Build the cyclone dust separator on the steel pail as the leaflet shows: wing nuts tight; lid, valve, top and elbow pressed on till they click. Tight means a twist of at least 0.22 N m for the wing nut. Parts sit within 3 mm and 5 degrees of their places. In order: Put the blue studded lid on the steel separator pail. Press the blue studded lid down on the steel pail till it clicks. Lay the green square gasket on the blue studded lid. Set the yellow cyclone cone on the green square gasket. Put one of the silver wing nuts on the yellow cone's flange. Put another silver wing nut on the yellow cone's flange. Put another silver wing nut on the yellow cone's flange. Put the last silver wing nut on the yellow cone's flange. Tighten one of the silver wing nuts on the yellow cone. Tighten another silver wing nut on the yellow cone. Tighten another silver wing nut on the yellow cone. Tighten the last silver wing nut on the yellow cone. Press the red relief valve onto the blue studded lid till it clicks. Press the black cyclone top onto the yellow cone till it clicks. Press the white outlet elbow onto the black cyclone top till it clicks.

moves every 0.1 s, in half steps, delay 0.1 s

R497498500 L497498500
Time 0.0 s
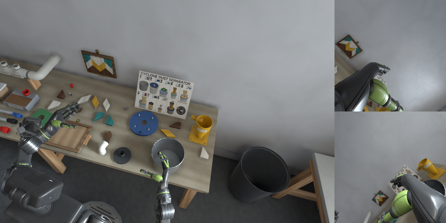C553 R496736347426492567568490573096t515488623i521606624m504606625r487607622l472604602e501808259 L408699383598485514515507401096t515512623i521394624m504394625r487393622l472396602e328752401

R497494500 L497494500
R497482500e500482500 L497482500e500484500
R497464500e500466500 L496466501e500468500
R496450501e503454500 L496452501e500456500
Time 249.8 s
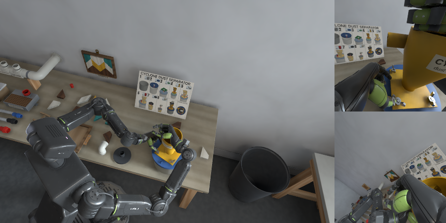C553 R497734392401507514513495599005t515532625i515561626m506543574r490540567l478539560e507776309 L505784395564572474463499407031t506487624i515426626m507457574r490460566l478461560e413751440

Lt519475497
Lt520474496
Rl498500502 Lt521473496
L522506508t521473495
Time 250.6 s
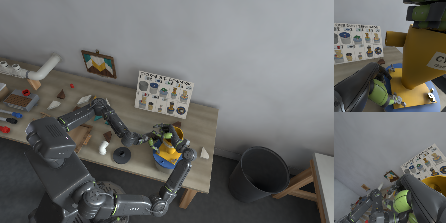C553 R498734392401507514514495599005t515532625i515561626m506543574r490540567l478538561e507776309 L507785394563573473462499407027t512483624i515426626m507457574r490460566l478461560e414751439

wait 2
Rl498500500
Lt522471493
L516500510
Rl499500501 L506500508t522471492
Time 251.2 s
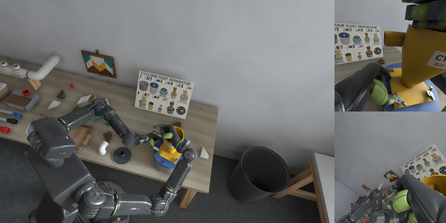C553 R498734392401508514514494599005t515532625i515561626m506543574r490540567l478539560e507775309 L507785394563573473462499408027t513483624i515426626m507457574r490460566l478461560e414752439

Rl498500501 L498496507e501492502
Rl499500501 L491488505
Rl498500500 L488470514500496497500t515476492
L491450530499502498500t511482494
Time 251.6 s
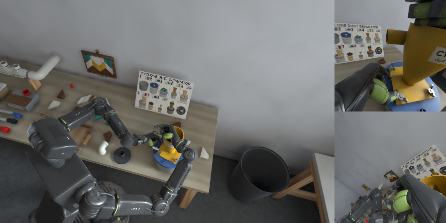C553 R498734392401507514514494599005t515532625i515561626m506543574r490540567l479539560e507776309 L505785394564572474463500407017t523474624i515426626m507457574r490460566l478461560e413751440

L490454546497514502500t494507503
L491464563492526503500t484521507
L499476570492532503500t486521506e432482546
R491534507l499500501 L513486561492534503500t489513502e452480530
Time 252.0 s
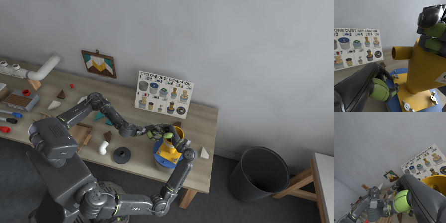C553 R498734392401507514514494599005t515532625i515561626m506543574r490540567l479539559e507776309 L503776403560572466454497411011t526467623i515426626m507457574r490460566l478461560e405747447

R494534505l498499502 L526494546494536505500
Rl498500502 L538504532494536505500
Rl497500502 L547506521494534505500
Rl498500501 L554514514494534505500
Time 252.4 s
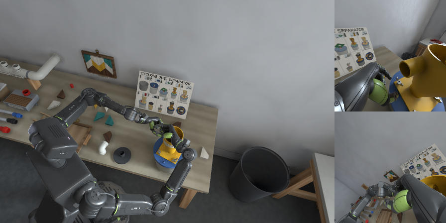C553 R498734392401507514514495599005t515532625i515561626m506543574r490540567l479538560e507776309 L508775412547572449433491426024t515480625i515426626m507457574r490460566l478461560e398744451

Rl497500501 L554516511494534505500
Rl498500501 L553516509497532505500
Rl497500501 L543512507498526504500
Rl499500501 L530510502497520502500e546508464
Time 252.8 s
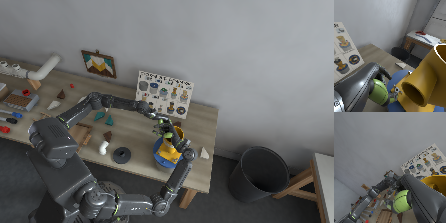C553 R498734392401507514514495599005t515532625i515561626m506543574r490540567l478538560e507776309 L519778415529571436418485445024t515480625i515426626m507457574r490460566l478461560e408747445

Rl498500501 L517506502498512501500
L507502502500506500500
hold
hold
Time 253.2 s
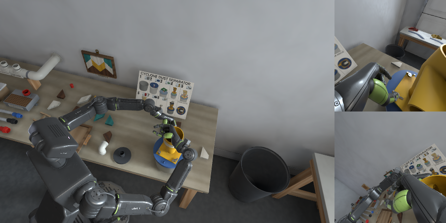C553 R498734392401507514514495599005t515532625i515561626m506543574r490540567l479538560e507776309 L523779415521571433413483455024t515480625i515426626m507457574r490460566l478461560e415748439

Rl497500501
Rl498500501
Rl497500501
Rl499501501
Rl498500501
L497498500
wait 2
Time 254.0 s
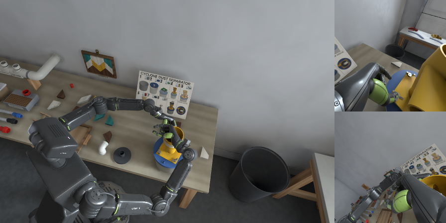C553 R498734392401507514514495599005t515532625i515561626m506543574r490540567l478538560e507776309 L523779415521571433413483455024t515480625i515426626m507457574r490460566l478461560e415748439

hold
R492534506
R497534505l497500502
R499534506l498501502
R498534507l498500502
R498534507l499501501
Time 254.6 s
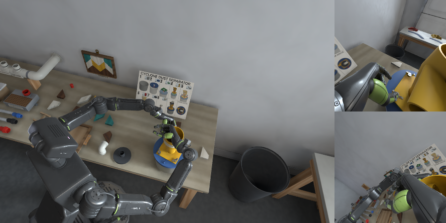C553 R498734392401507514513495599005t515532625i515561626m506543574r490540567l478538560e507776309 L523779415521571433413483455024t515480625i515426626m507457574r490460566l478461560e415748439

Rl497500501
Rl498501501
Rl497500501
Rl499500501
Rl498500502 L498506501
L497520502
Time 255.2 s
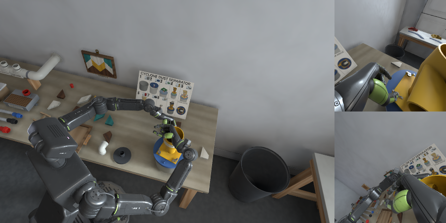C553 R498734392401506514514495599005t515532625i515561626m506543574r490540567l478539560e507776309 L523779415521571433413483455024t515480625i515426626m507457574r490460566l478461560e415748439

L498528504
L500524503
L502516503
L509508505
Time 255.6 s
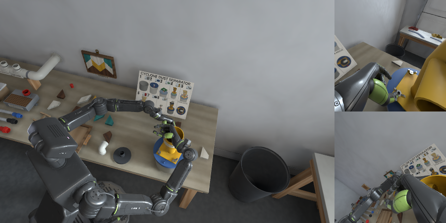C553 R498734392401506514514495599005t515532625i515561626m506543574r490540567l478538560e507776309 L523784415521571433413483455024t515480625i515426626m507457574r490460566l478461560e414751439

L515502506
L517500505
L517500502
Rl498501501 L517500499
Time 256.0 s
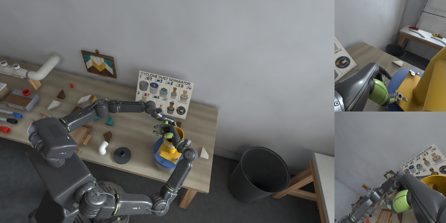C553 R498734392401506514514495599005t515532625i515561626m506543574r490540567l478538560e507776309 L525785416521571433412483455026t514482625i515426626m507457574r490460566l478461560e417751436

Rl497501501 L518500496
Rl498501501 L515500493t502495500
Rl498500502 L513500490
L511500489t503494499
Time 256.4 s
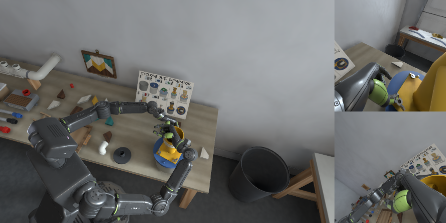C553 R498734392401506514514495599005t515532625i515561626m506543574r490540567l478539560e507775309 L528785415521571433412483455028t513484625i515426626m507457574r490460566l478461560e420751433

L509502483t504493499
L509504475t506492499
L509506470t508491500
L507508464
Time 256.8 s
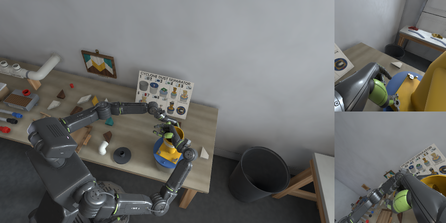C553 R498734392401507514514495599005t515532625i515561626m506543574r490540567l478538560e507775309 L529784414521571433412483455028t509484624i515426626m507457574r490460566l478461560e421750432

L505510461t512491500
L505512461t515493500
L503512459t517495501
Rl498501502 L502512458t519497501
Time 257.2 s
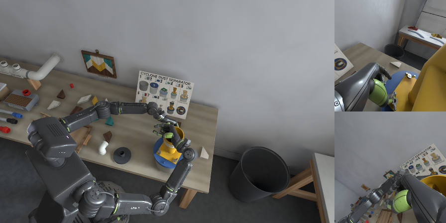C553 R498734392401507515514496599005t515532625i515561626m506543574r490540567l478538560e507775309 L528784412520571433412483455021t506477622i515426626m507457574r490460566l478461560e420750433

Rl497501502 L499512463t519501502
Rl498501502 L495512468t520506502e490500510
Rl497501502 L493512472t520510503
Rl498501503 L490510475t520514503
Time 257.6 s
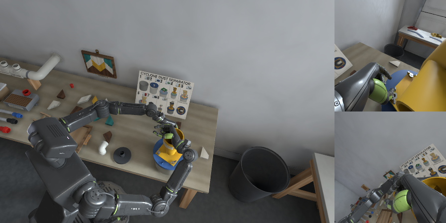C553 R498734392401506515515496599005t515532625i515561626m506543574r490540566l478538559e507776308 L526784409521572434412484455011t511467621i515426626m507457574r490460566l478461560e418750435

Rl497501503 L490508477t519519503
Rl498501503 L490506480t517523503
Rl497501503 L487504510t495508501
Rl498501502 L486500521t488499500
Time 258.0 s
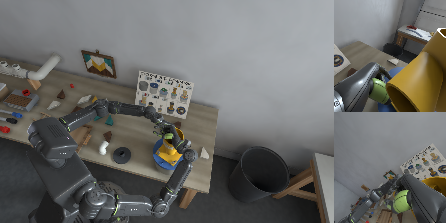C553 R499734391401506515515496599005t515532625i515561626m506543574r490540567l478538560e507776308 L524785406521571433412483455026t531483624i515426626m507457574r490460566l478461560e416751437

Rl497501502 L487500523t487496500
Rl498502502 L490500523t492497500
Rl497501502 L493500523t495498500
Rl498501502 L498500527t495497500
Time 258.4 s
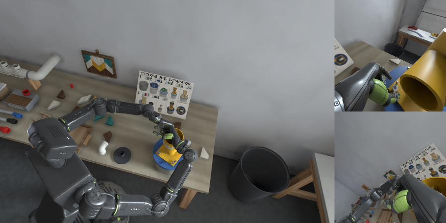C553 R499734391401506515514496599005t515532625i515561626m506543574r490540567l477538560e507776309 L522785409521571433412483455027t519483625i515426626m507457574r490460566l478461560e413751440

L503500526t496496499
L508500519t498496499
L511500514t501499500
Rl498501503 L514500512
